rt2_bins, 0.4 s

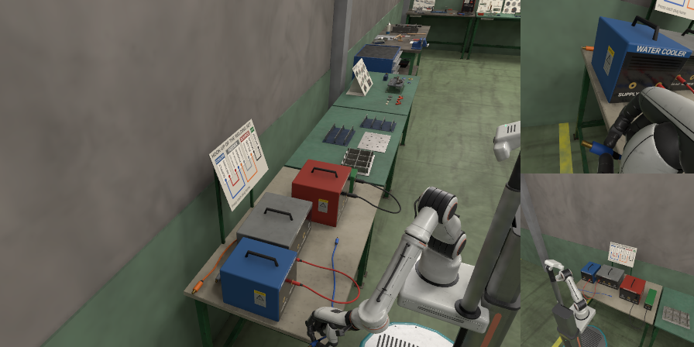R 419 511 75, 20 29 -94, 84 -54 2, 0, tips 24 50 154, 26 79 157, 9 64 89, -14 61 80, -31 59 72. Base. Camera 198 1335 1318, 39 -76 -52, -90 -44 -3

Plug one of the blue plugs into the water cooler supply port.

0 130 105 131 130 128 70 255 128 128 128 128 128 128 128 128 128 128 128 128 128 128 128 128 128 128
